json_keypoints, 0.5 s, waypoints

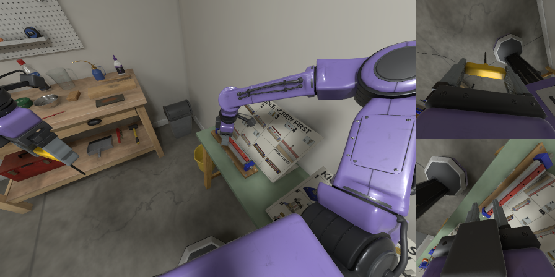R 479 -239 204, 0 -1 -100, 86 -51 0, 33. L 424 245 412, 0 0 -100, -58 -82 0, 83. Base. Camera 123 -27 688, 61 -22 -76, -35 -94 0
{"right": {"points": [479.2, -238.4, 323.7, 456.3, -225.6, 203.6, 501.9, -252.5, 203.8]}, "left": {"points": [424.0, 245.2, 532.0, 394.7, 203.3, 411.8, 454.0, 287.6, 412.2]}, "base": [0.0, 0.0, 0.000]}

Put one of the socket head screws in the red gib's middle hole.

{"right": {"points": [479.1, -238.3, 323.6, 455.9, -225.4, 203.5, 501.9, -252.5, 203.6]}, "left": {"points": [423.9, 245.5, 531.7, 397.2, 207.7, 411.5, 451.6, 283.6, 411.8]}, "base": [-18.2, 0.3, -0.031]}
